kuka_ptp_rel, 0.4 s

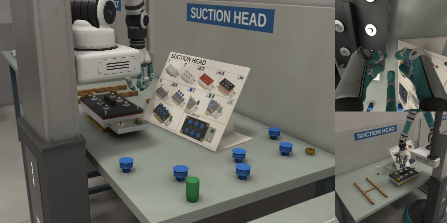R joints -36 17 145 3 18 85, 306 183 152, -1 1 -100, 62 -79 -1, 38, tips 0 -27 146, 26 -8 146, 16 21 146, -16 22 146, -26 -8 146. Torso joints 783. Base. Camera -387 -1109 526, 51 80 -31, 84 -54 0

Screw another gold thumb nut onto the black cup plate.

PTP_REL {A1 21.78, A2 -1.03, A3 0.50, A4 -1.16, A5 0.77, A6 -16.15}
GRIP(37.9)
